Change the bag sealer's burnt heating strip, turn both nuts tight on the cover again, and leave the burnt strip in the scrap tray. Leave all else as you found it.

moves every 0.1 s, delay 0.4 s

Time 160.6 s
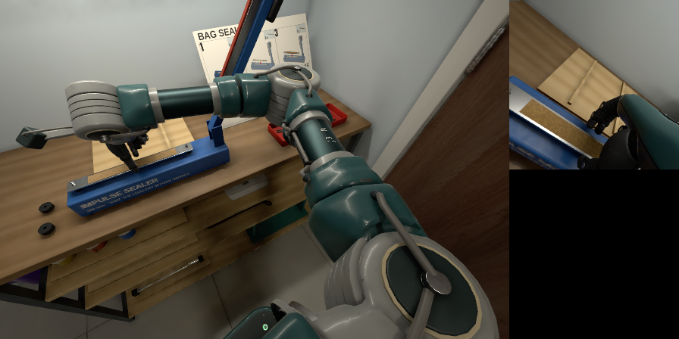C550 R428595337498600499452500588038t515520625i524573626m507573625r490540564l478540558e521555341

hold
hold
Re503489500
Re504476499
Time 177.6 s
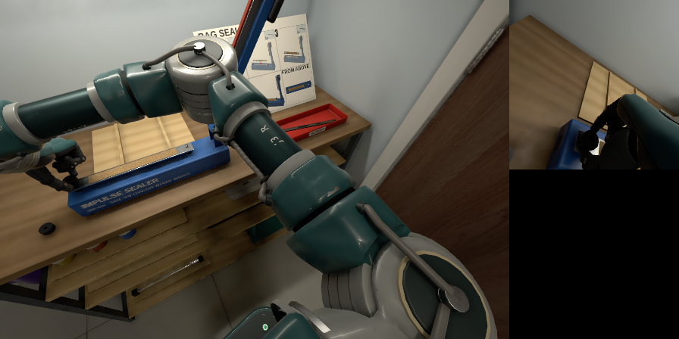C550 R399596320500600500450500587016t515526624i515570625m507543567r490540559l478540554e492541329

Ri500500499
Rt500502500i500498500
Rt501503499i501494499l500501499
R500500499t501509498i501488498m500500497r500500497l500500498
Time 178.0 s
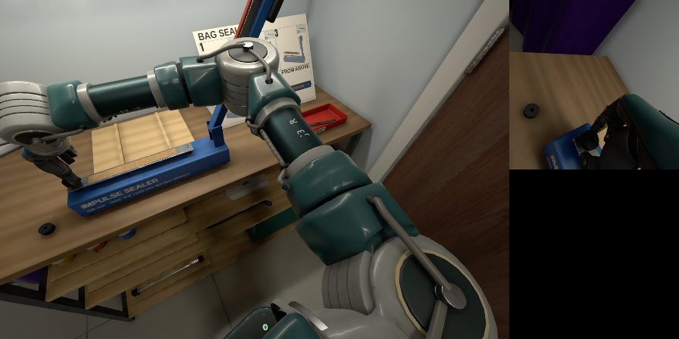C550 R399596321500600501403500526016t515525624i515569626m506543573r490540565l479539559e503544335

Rt501514496i502483495l501500497
Rm500500497r500500497l501500497
R501500498500514500500t501514496m500500497r500500497e496504499
R501500498500534500500m500500497r500500497l500500498
R500501498500548499500i502484495m500500497r500500497l500500498
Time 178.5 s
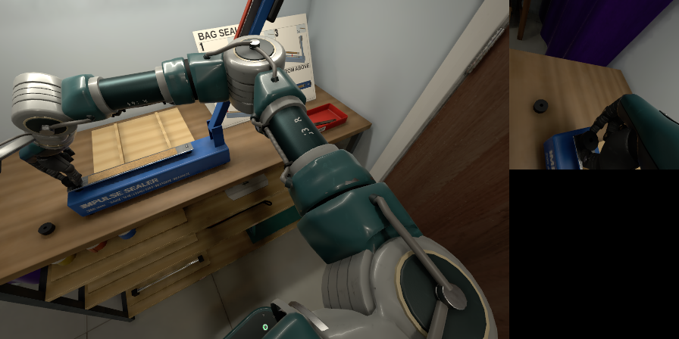C550 R399595321500600500403500524010t515529624i515566625m506543572r490540564l479539558e504544335

R500500498500555499500t502513496m500500497r500500497l500500498
R500500498500557500500
R500500498501558500500m500500497r500501498l500501498e456501471
R500500498501558499500
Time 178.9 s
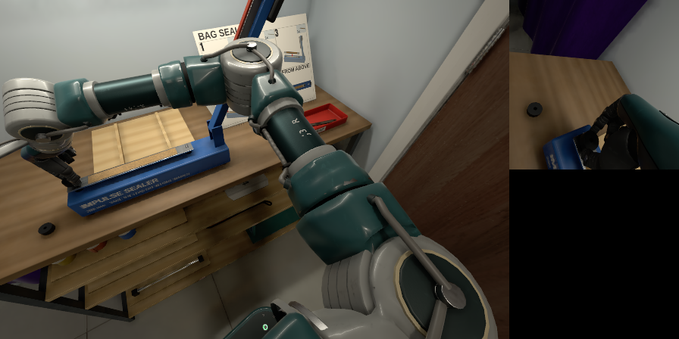C550 R399596321500600500420500561009t515530624i515566625m506544568r491540560l479539555e498542332

R500500498500558499500
R500500498501544499500t501507498i501493498
Rt500501500i500501500m500500501r500499501l500499501
R501499499500491500500t500499500i500501500
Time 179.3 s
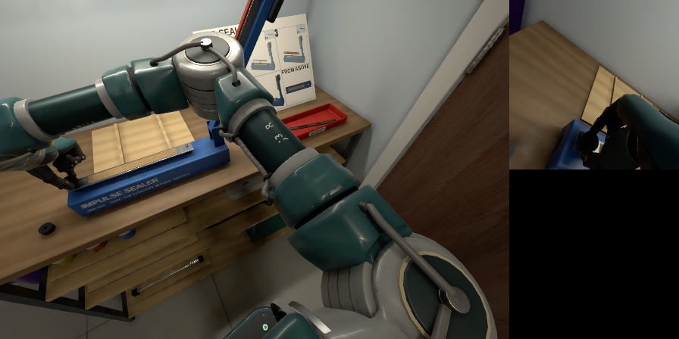C550 R399596320499600500480500598010t515529624i515565625m506544565r491541558l479540553e481541321

R501499500500465500500t501498500i500501500
R502500500500450500500t500497500i500501500
R502500500500445500500t500497500i500502500
R501499500500444500500t500499500i500501500
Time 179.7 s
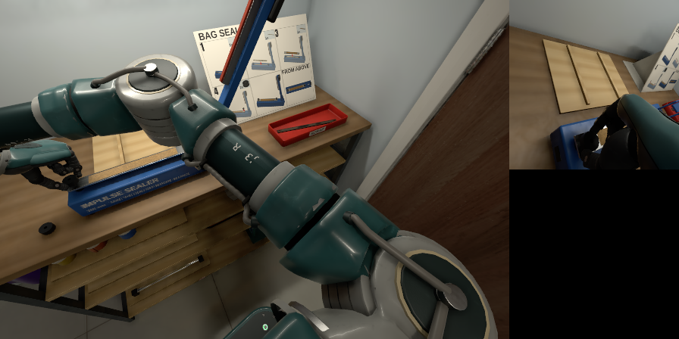C550 R399596320500600500527500596011t514529624i515567625m506544565r491540558l479539553e475542315

R500498500500444501500
R499499499500446501500t500504500i500496500m500500509r499500508l500500507
R499500500500448501500
R499499500500456501500i500496500
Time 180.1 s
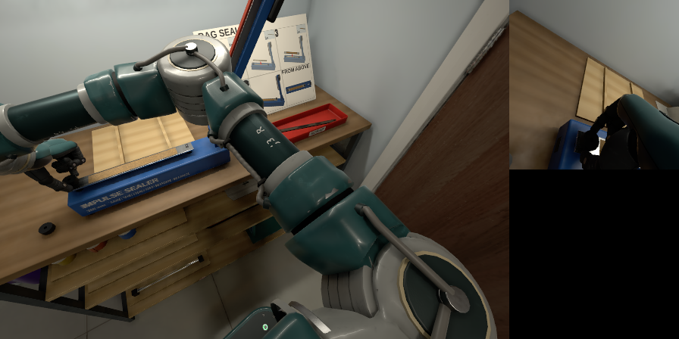C550 R399596321501600500458500591016t515525624i515569625m506544565r491540559l479539553e490540328

R499499500500476501500t501502499i501496499r500501501l500500501e510506505
R499499498499499501500t501508498i502490497m500500498r500501498l501500498e501504501
R500499497499524500500t501511497i502488497m500500497r500500497e492503497
R501500497500542500500t501512497i502488497m500500497r500500497l501501497
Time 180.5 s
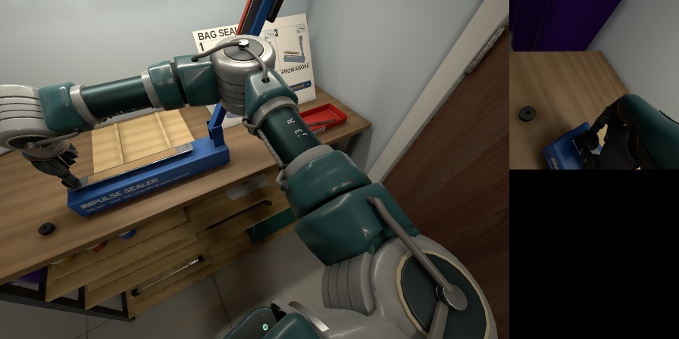C550 R399596321500600501407500536012t515528624i515568625m506543573r490540566l478539559e503545335

R501499497500552500500t502512496i501487496m500500497r500500497
R500499497500557500500t503512497m500500497r500500497l501500498
R500499498500558500500m500500497r500500497l500500498
R500499498501558499500i502487496m500500497r500500497l500500498
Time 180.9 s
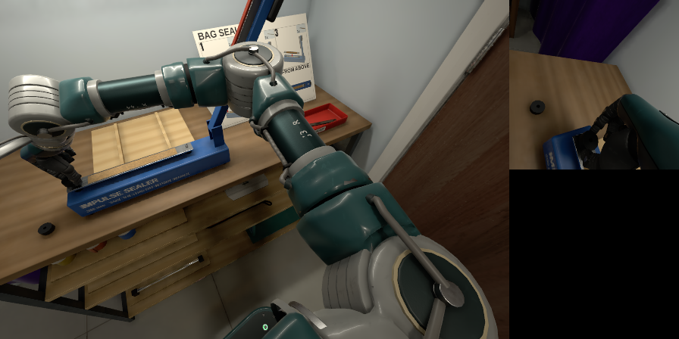C550 R399596321500600500411500545010t514530623i516566625m506543571r490540564l479539558e500545333

R499499498501559499500
R499499497501555500500t502510498i501491498m500500498l500500499
R499499498501533500500t501503499i500497499m500500501r500500501
R500499499501506499500t501500500i500501500l500500501
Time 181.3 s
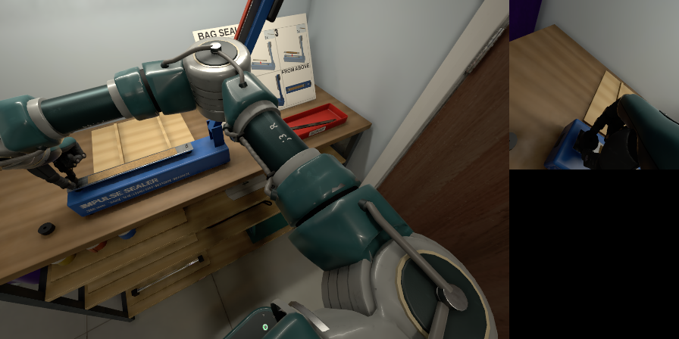C550 R399596320500600499480501598010t514529624i515566625m506543567r490540560l479540555e484542323

R501499500500477500500t501498500e515498515
R501499500500456500500t501498500i500501500
R501499501500447500500t500497500i500502500
R501499500500445500500
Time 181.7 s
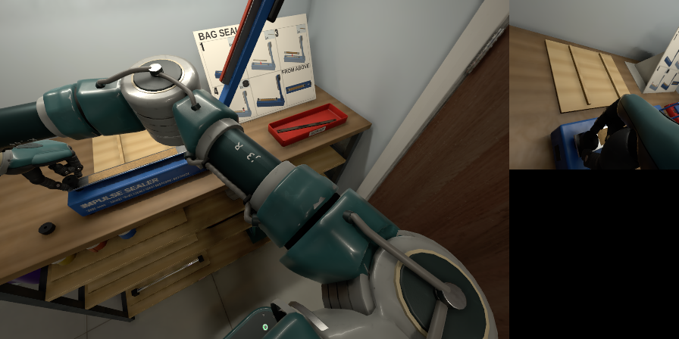C550 R399596320500600500528500596011t513529624i515567625m506543566r490540560l478540554e474544314

R501499500500444501500i500501500
R500500500500444501500t500499500i500499500m500500503r500500502l500500502
R499500500500447501500i500499500m500500505
R499500500500450501500t501500501m500500506r500500505l501499504e525509513
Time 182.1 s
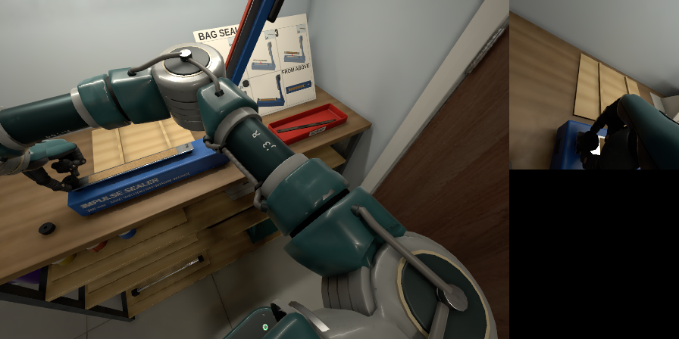C550 R399596320501600500458500591015t514526624i515570625m506543567r490540560l478540555e488542326

R499499500500467501500t501503501i500496501
R499498500500487501500i500496500e505499502
Rt500504500i500495500
Rt501505499i501495499
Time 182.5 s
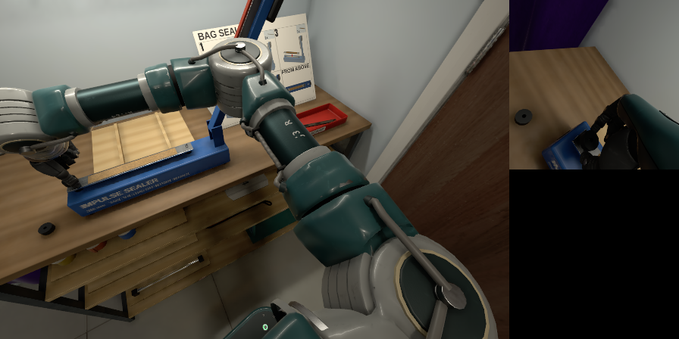C550 R399596321501600501406500535016t514525624i515569625m507543572r490540563l478539557e502545335

Rt501511497i502490497m500500498r500501498l500501498
Rt502516495i503484495m500500497r500500497l501500497
Rm500500497r500500497l501500497
Rm500500497r500500497l501500497
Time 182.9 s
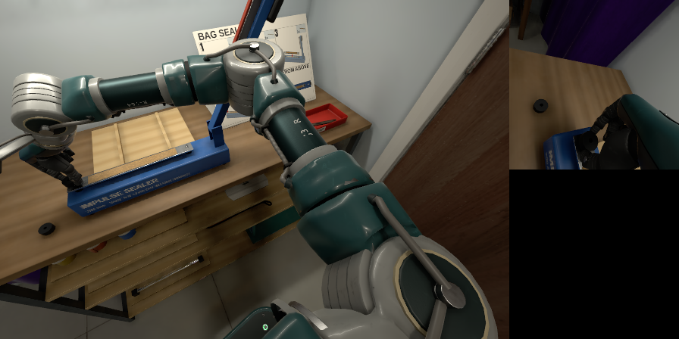C550 R399596321500600501403500524011t515528625i515566626m507543574r490540566l479539559e503545335

R500500498500508500500m500500497r500500497e496504499
R501500498500526500500m500500497r500500497l500500498e489504496
R501500498500543500500t502515496m500500497r500500497l500500498
R501500498500553500500
R501500497500556499500m500500497r500501498l500501498
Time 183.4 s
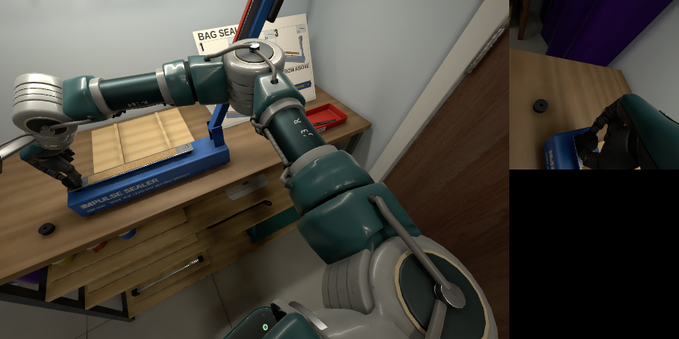C550 R399596321500600500403500525010t515530624i516566625m507543570r490540561l479539555e503545335

R500500498500557499500
R500500498500558499500
R500500498501558499500m500501498r499501499l500501499
R500500498501552499500t502511497i501489497m500501499
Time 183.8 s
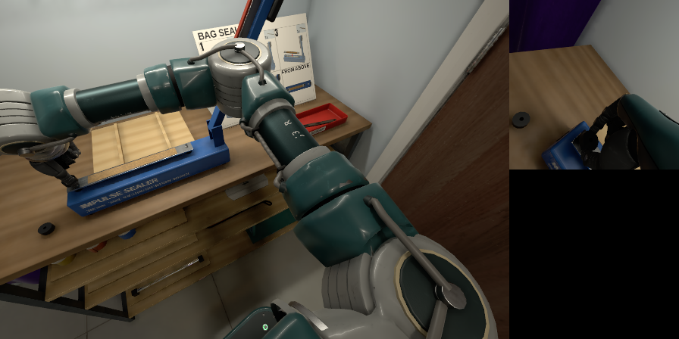C550 R399596321499600500436500577009t515530624i516566625m507543566r491540558l479539553e492542329

R500500498501530499500t501503499i500497499m500500501r501500500
R501500498500503500500t500499500i500501500r501499501l500499501
R501500500500475500500i500501500
R501499501500455500500t500498500i500501500e532496529
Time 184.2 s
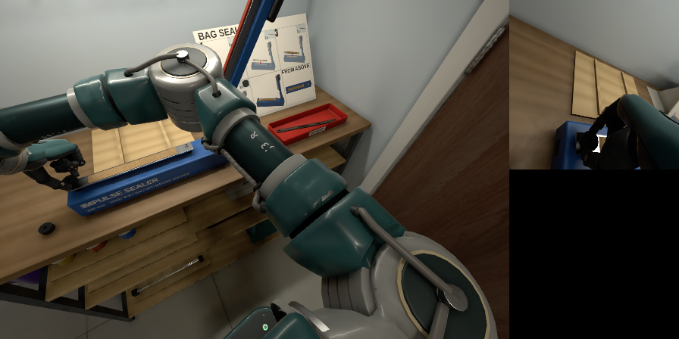C550 R399596320500600500513500599010t514530624i516566625m507544563r490541557l479541551e475543316

R501499501500446500500t500497500i500502500
R501499500500444500500
R500499500500444500500t500498500
R500499499500445500500t501503500i500497500m499500510r499500508l501499507
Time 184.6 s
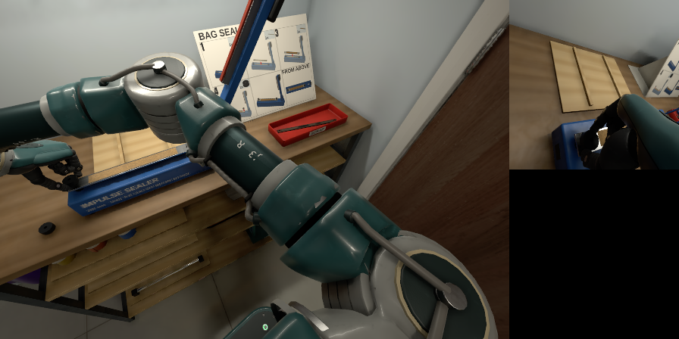C550 R399596320500600500495500600013t514528624i516568625m507544565r491540558l478540552e480542320

R500500500500447501500t501504500i500495500
R499500500500451501500m500500507e525511513
R499499500500468501500i500497499
R499499499500489501500t501507498i501491497m500500498r500500499l500501499
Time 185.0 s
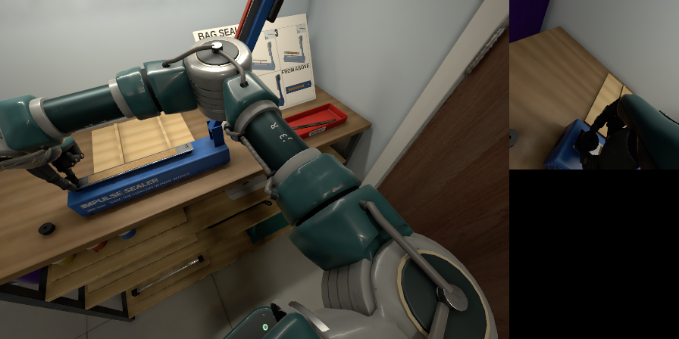C550 R399596321501600500431501573016t514525624i516570625m507544565r491540558l478540553e497543332

R500500498499515501500t501512496i502487496m500500497r500500497l500500497e495506499
R501500498499538500500t500508498i501493498m500500497e485503494
R501499497500551500500t501506499m500500497r500500497l501500498
R500499498501556500500t501507498i500492498m500500497r500500497l501501498
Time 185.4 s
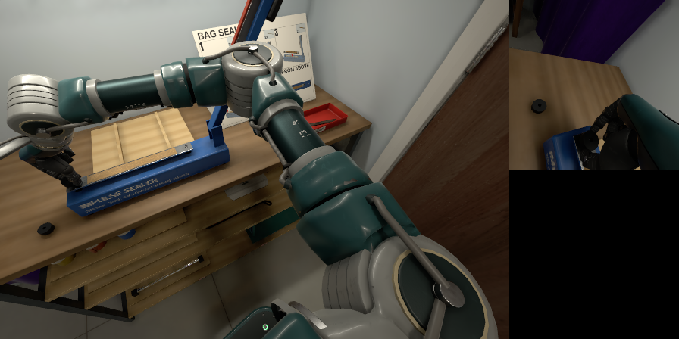C550 R399595321500600501403500524011t515529624i515567625m506543574r490540565l479539559e503546335

R500499498501558500500t502509498i501490498m500500497l501501498
R500499498500559500500t502510497i501488497m500500497r500500497l500500498
R500499498500559500500t502512497i501487497m500500497l500500498
R500499498501557499500
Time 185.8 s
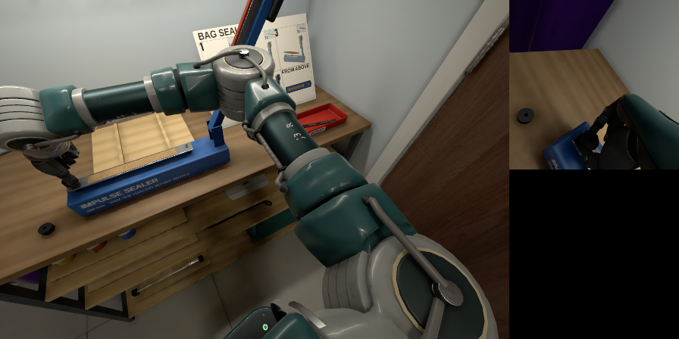C550 R399596320500600500437500578010t514530624i516567625m506543569r490540561l479540555e494545330

R500499498501540499500t501506499i501495499m500500499
R500499498501515499500t500500499i501501500m500500502r500500501l500500501
R501499500500485500500t500498500i501501500
R501499500500461500500t500498500i500501500
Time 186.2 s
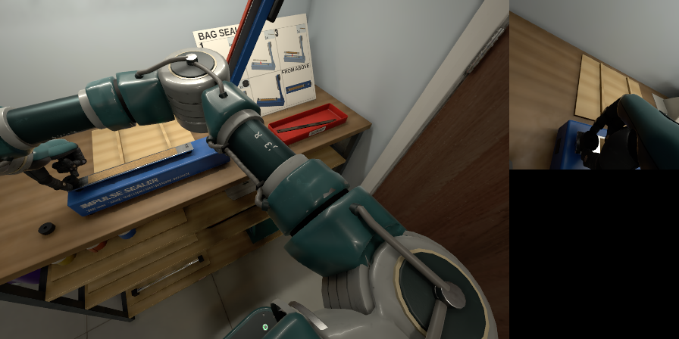C550 R399596320500600500515500599010t515529624i515566625m506543566r490540559l479540553e476545317

R502499501500449500500t500497500i500502499
R502500500500445500500t500497500i500502500
R501500500500444500500e542508530
R500499500500444500500t501498501i500501501m500500507r500500506l500499506
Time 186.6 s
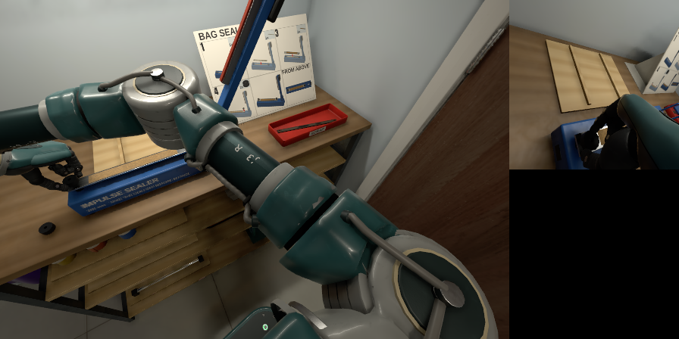C550 R399596320500600500502500600013t514528624i516568625m506543568r490540560l479540554e479544319

R499500500500445501500i500499500m500500506
R499500500500446501500i499499500m500500505e530507515
R499499500500461501500t500506500i499495500e519500508
R499498500500483501500i500495500
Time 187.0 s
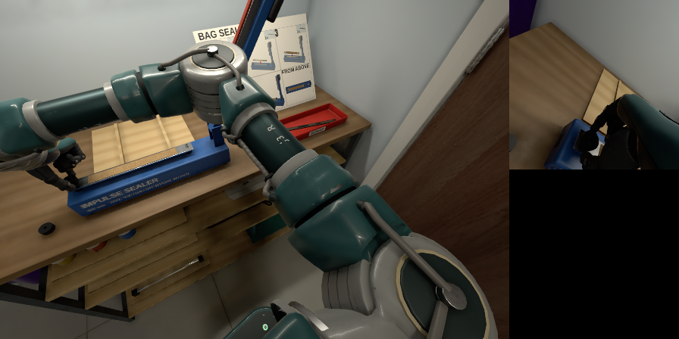C550 R399596320501600500430501571017t514525624i516571625m507543570r490540561l479539555e495545331

Rt500502500i500498500
Rt500505498i501494498m500501499l501500499
Rt501511497i502488497m500500497r500500497l501500497
Rt502516495i503484495m500500497
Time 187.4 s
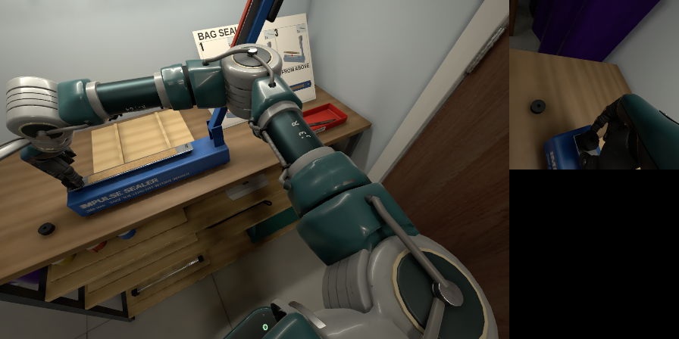C550 R399595321500600501403500524013t515527625i515568626m507543574r490540566l478539560e503546335

Ri502485496m500500497r500500497l501500497
R500500498500513500500m500500497r500500497l501500497e496505499
R501500498500534500500m500500497
R501500498500549500500t502514496m500500497r500500497l500500498e475495488
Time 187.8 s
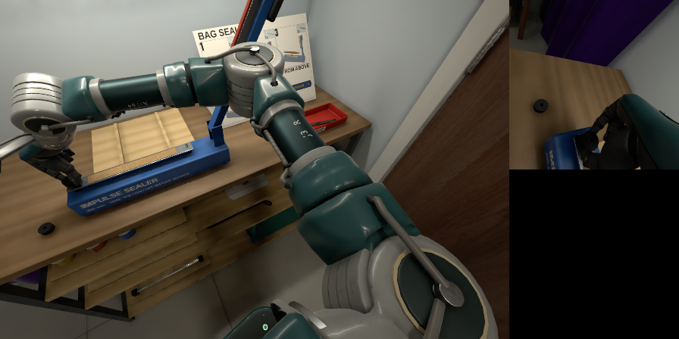C550 R399596321500600501403500524010t515530624i516566625m507543571r490540563l479539557e503546335

R500500498500555500500m500500497r500500497l500500498
R500500498500557500500
R500500498501558499500m500500497r499501498l500501498e456490469
R500500498501558499500
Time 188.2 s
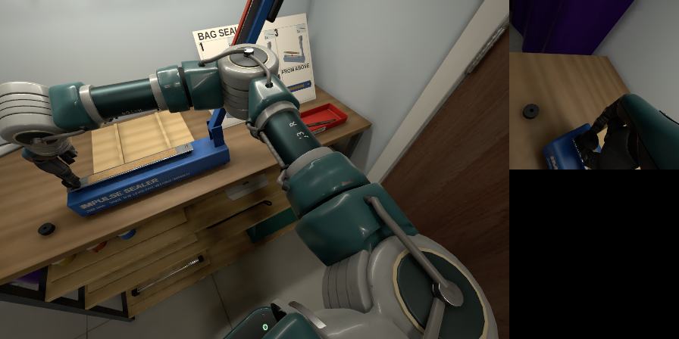C550 R399596321500600500427500568009t515530624i515566625m507544568r491540560l479539554e498546333

R500500498500558499500
R500500498500544499500t501507498i501492498
Rt501500500i501500500m500500501r501499501l500499501
R501499499501491500500t500499500i500501500
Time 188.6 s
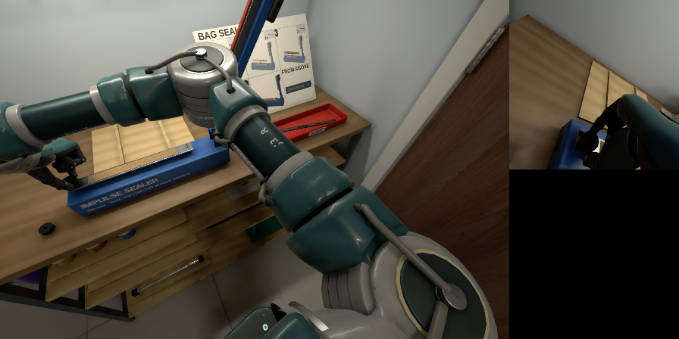C550 R399596320500600500491500600010t515530624i515566625m507544565r490541557l479540552e481543321

R501499500500465500500t501498500i500501500
R501500501500450500500t500498500i500501500
R501500501500445500500t500497500i500502500
R501499500500444500500
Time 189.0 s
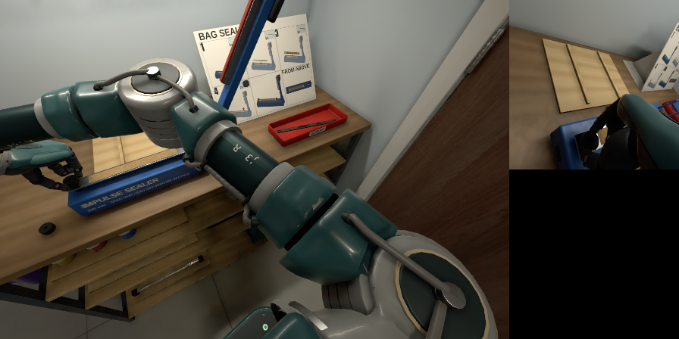C550 R399596320500600500515500599012t515529624i515568626m507544565r491540558l479539553e475544315

R500499500500444500500
R500499500500446501500t500504501i500495500m499500509r499501508l500500507
R499499500500448501500
R499499500500457501500t500501500i500499500
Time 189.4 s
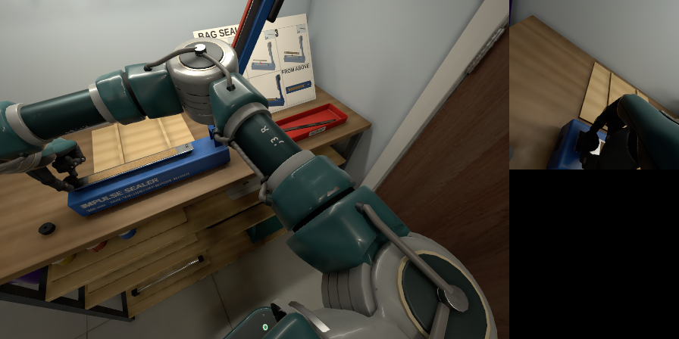C550 R399596321501600500440500580016t515525624i515570626m507544565r491540558l479539553e490542328

R499499499500476501500t500504498i501494498m500501501r500500501l500500501e510506505
R500499498499499501500t501510497i502488497m500500497r500500497l501500498e501503501
R500499498499525500500t501513496i502486496e492504497
R501500498500544500500t501506498i501493498m500500497r500500497l501501497
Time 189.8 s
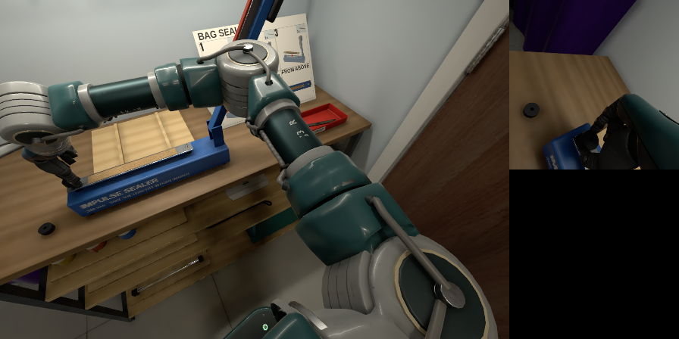C550 R399596321500600501403500526013t515528625i515568626m506543574r490541566l478539559e503546335

R501499498500554500500t501507498i500491497m500500497r500500497
R500499498500557500500t502508498i501490497m500500497l501501498
R500499498501558500500t502510498i501488497m500500497r500500497l500500498
R500499498501559499500t502512497i502487497m500500497l500500498
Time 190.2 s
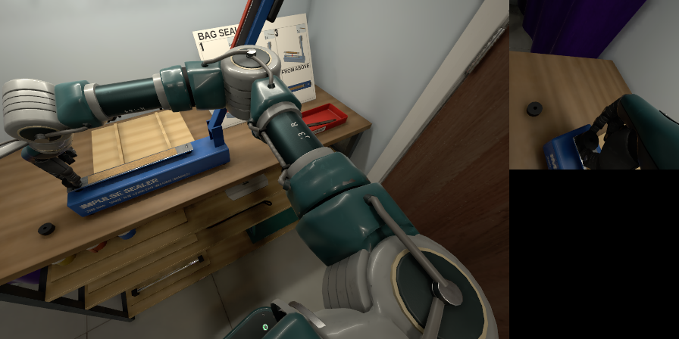C550 R399596321500600500416500554010t515530624i516566625m506543570r490540563l479539557e500546333

R500499498501559499500t502513496i501486496m500500497r500501497l500500498
R500499498501553499500t502509498i501491498r500500498
R500499498501530500500t500503499i500498499m500500501r500500501l500500501
R500499499501503500500t500499500i500501500m500500502
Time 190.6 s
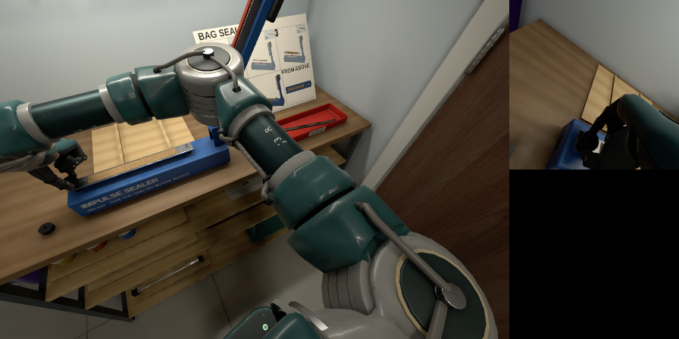C550 R399596320500600499482501598010t515529624i516566625m506544566r490540560l479540554e483543323

R501499500500475500500i500501500
R501499500500455500500t501498500i501501500e532496529
R502499501500446500500t500497500i500502500
R501500500500444500500t500499500i500501500
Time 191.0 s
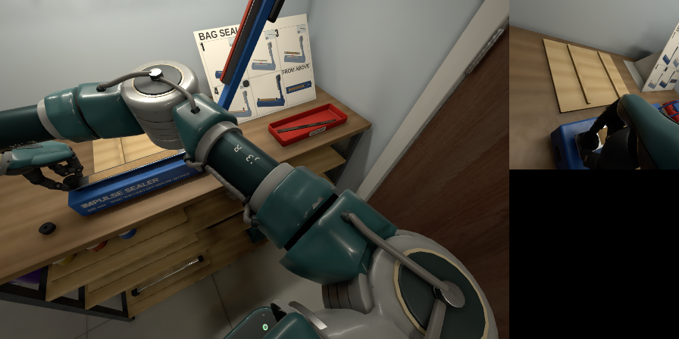C550 R399596320500600500521500598012t514528624i515568625m506543566r490541560l478540554e474545315

R500500500500444500500
R500500499500445501500t500502500i499498500m500500508r500500506l500499505
R500499500500447501500t500503500i499496500
R499499500500451501500i500496500e524507512
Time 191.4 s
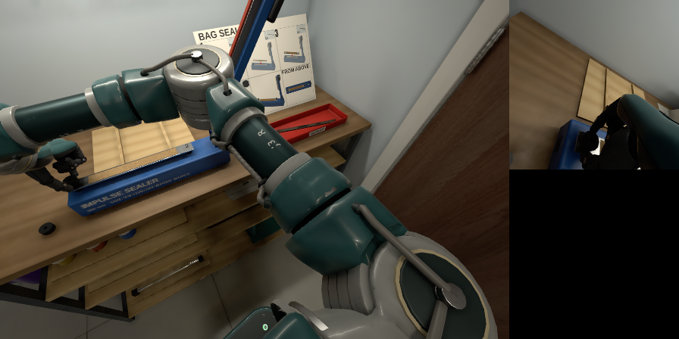C550 R399596320501600500447500585015t515526624i515569625m506544567r490541560l478540554e489543327

R499499500500468501500t500501500i501498499
R499499499500490501500t501506499i502492498m500500498r500500499l501500499
R500500498499517500500t501512497i502487497m500500497r500500497l501501497e494503498
R501500497499538500500t501514496i501486496m500500497
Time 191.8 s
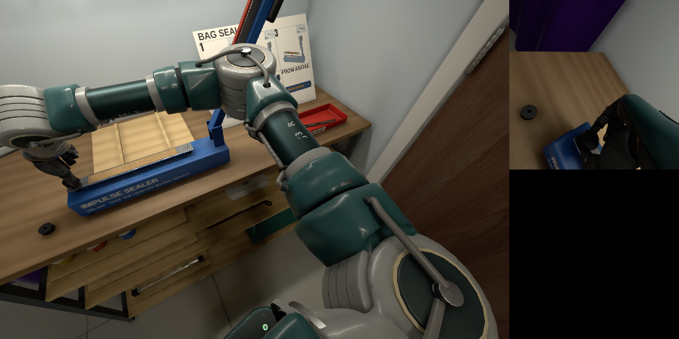C550 R399596321501600501406500534012t515528624i515568626m506543574r490541565l478539559e502546335

R501500497500550500500t502514496i502486496m500500497r500500497l501500497
R500500498500556500500i502485496m500500497r500500497l500500498
R500499498500558500500m500500497l500500498
R500499498501558500500m500500497r500500497l500500498
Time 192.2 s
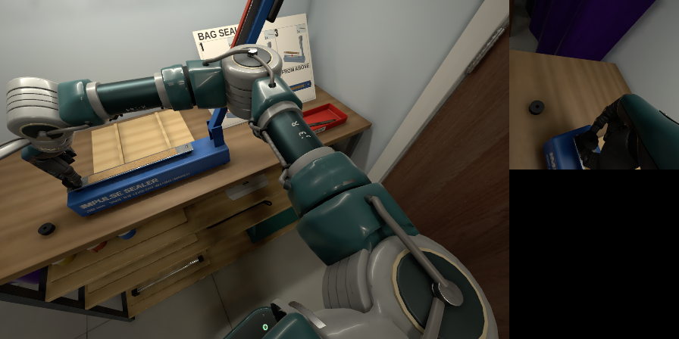C550 R399596321500600500417500556009t514530624i515566625m506544571r490541563l479540557e501546334

R500499498501558499500e452506465
R499499498501558499500t503514496m500500497r500501497l500501498
R500499498500542499500
R500499498501520500500i502487496m500500497l500501498
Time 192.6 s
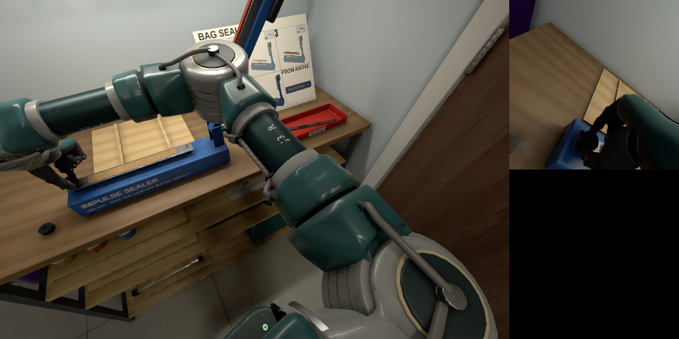C550 R399596320499600500474500597010t515530624i516566625m506544568r490541560l479540554e485543324

Rm500501498r499501499l500501499
hold
Rt503513496i501487496m500501499
R500499499500498500500t501506499i500494499
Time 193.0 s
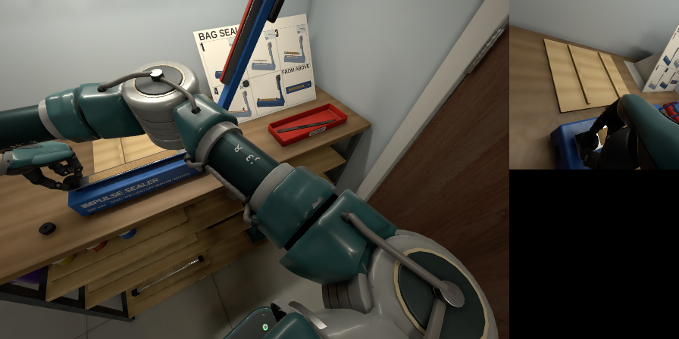C550 R399596320500600500532500595010t515530624i516566625m506544564r490541557l478541552e473546314

R500499499500495500500t500499500i500501500m500499501r501500500
R501499500500480500500m500499501
R501500500500461500500t500498500i501501500
R502500501500449500500t500498500i501502500
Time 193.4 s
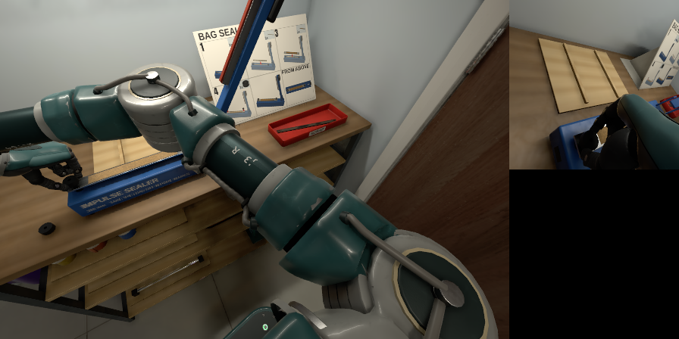C550 R399596320500600500531500595011t515530624i515566625m506545563r490542557l478541551e473545314

R501500500500445500500t499500500i500501500
R501500500500444500500t500499500i500501500
R500499500500444500500t501500500i499500500m500499507r499498506l500498505
R500500500500445500500t500503500i499496500m500500511r499498509l501498508
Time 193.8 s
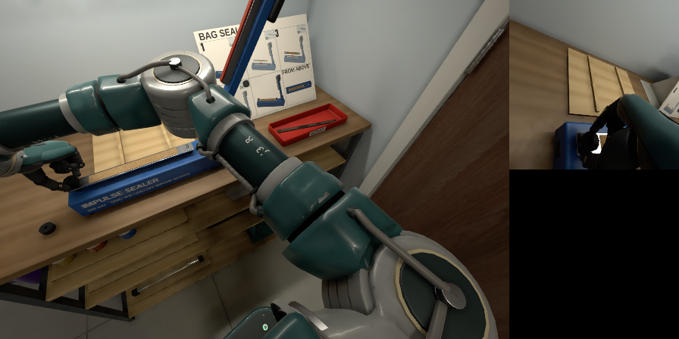C550 R399596320500600500473500596014t515527624i516569625m506544564r491542557l478541551e483543323

R499500499499447500500t500503500
R499500499499460501500t500500501i500497500r500500504e519506509
Rt500504499i501494498m499500500r500500501
R500499498500507501500t501510497i502489497m500500497r500500497l500500498e499503500
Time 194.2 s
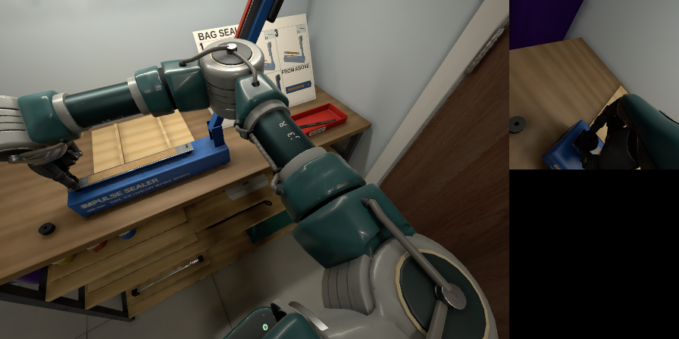C550 R399596321501600501417500556013t515527624i515569625m507543570r490540562l479539556e499545333

R500500498500530500500t501512496i502488496e487503495
R500500498500546500500t501506498i501492498m500500497r500500497l501500497
R501499498500554500500t502508498i501491498m500500497r500500497
R501499498500557500500t502510497i501489497m500500497l501501498
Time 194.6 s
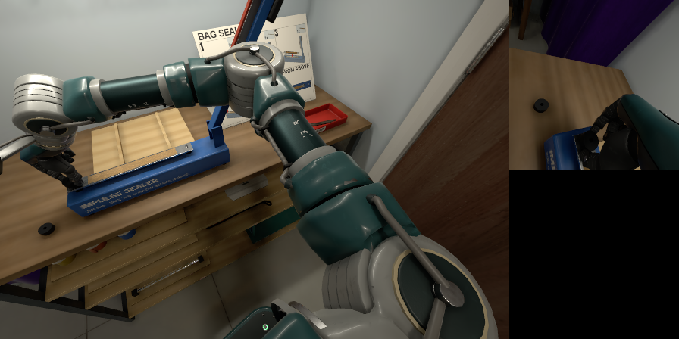C550 R399596321500600500404500529010t515530624i515567625m506544573r490540565l479539559e503546335

R500499498500558500500t502511497i501487497m500500497r500500497l500500498
R500499498501559499500t502513497i501486496m500500497l500500498
R499499498501559499500i502487496m500500497r500501497l500500498
R500499498501549499500t501508498i501492498m500500499r500500499
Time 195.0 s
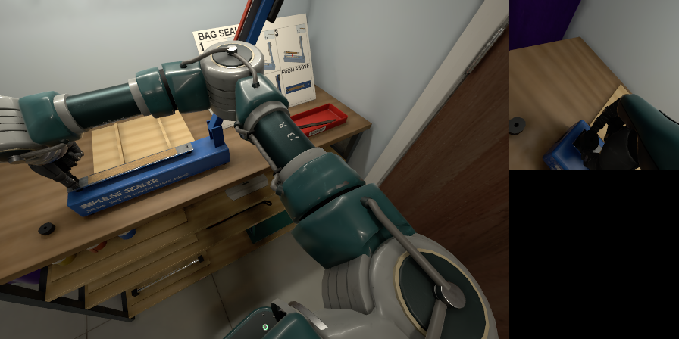C550 R399596320500600499456500590010t515530624i515566625m506544569r490540561l479540555e491544329

Rt500502499i500499500m500500501r500500501l500500501
R501499499501497500500t501499500i500501500m500500502
R501499500500470500500t501498500i500501500
R501499500500453500500i500502500
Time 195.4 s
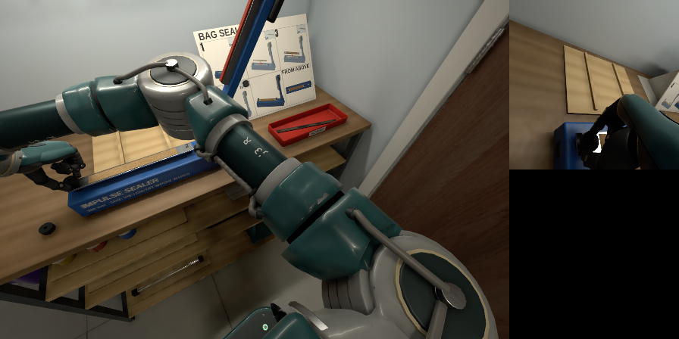C550 R399596320500600500523500597010t514529624i515566625m507544566r490540558l479540553e475544316

R501499500500446500500t500497500i500502500e541500533
R501500500500444500500
R500500500500444500500
R500500500500445501500i500499500m500500502r500500502l500500502
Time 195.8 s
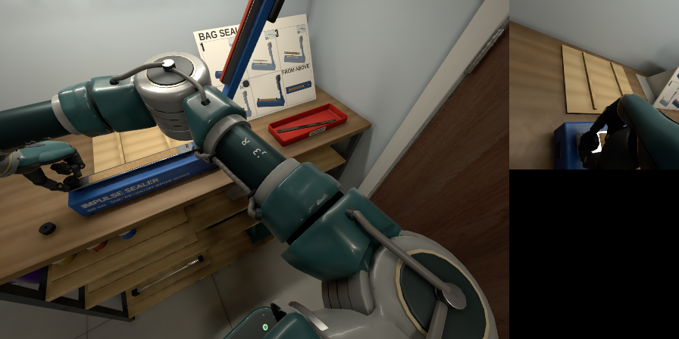C550 R399596320500600500491500600014t515527624i515568625m507544567r490540560l479540554e481543321

R500499499500447501500t500499500i500499500m500500505r500501503l500499504
R499499500500453501500t500503500i500497500m500500506r500500506l500499505e523505511
R499499500499473501500t500504500i500499500
R499499499i500500499e504497501
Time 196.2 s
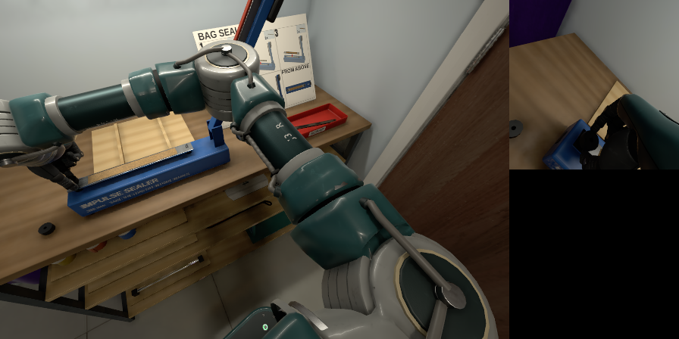C550 R399596321501600501416500554016t515525624i515569625m507544569r490540561l478540556e497545332

Rt501500500i500497500
Rt501505499i501492499m500500499r500500499l501500499
R500500499500500500500t502511497i502486497m500500497r500500497l501500497
R500500499t501514496i502485495
